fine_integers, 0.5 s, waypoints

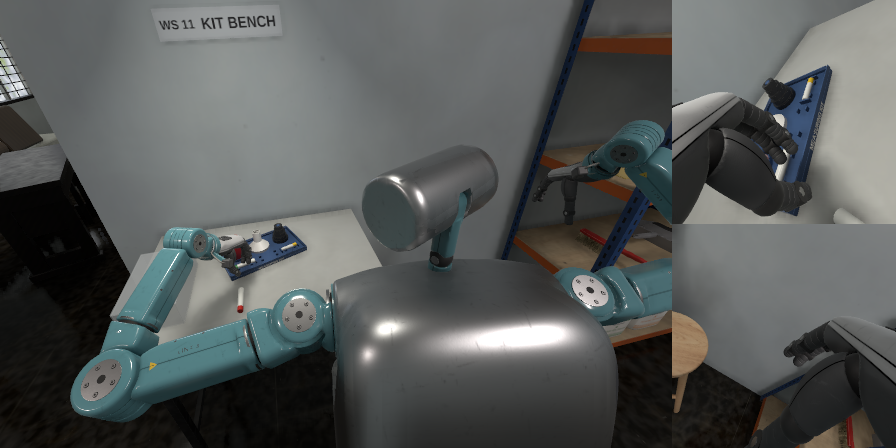R 415 -386 223, 0 0 -100, 100 0 0, 96, tips 15 -12 123, 21 106 124, 4 106 125. L 463 437 71, 16 -5 -99, -93 32 -17, 30, tips 15 -24 124, 24 -70 126, 7 -70 125. Base. Camera -212 187 616, 85 -3 -53, -6 -100 -4
41467,-38571,22320,-22212,-22215,-5,9600,1506,-1194,12310,2122,10565,12425,404,10618,12530,46316,43686,7087,-17717,24689,-2059,3046,1534,-2412,12445,2408,-6965,12551,686,-6952,12537,0,0,0

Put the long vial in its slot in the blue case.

41456,-38572,22312,-22213,-22214,1,9600,1501,-1190,12311,2123,10560,12426,403,10614,12531,42671,43640,6670,-10441,29382,-1004,3385,1546,-2205,12441,2407,-7157,12551,684,-7040,12538,16,0,1
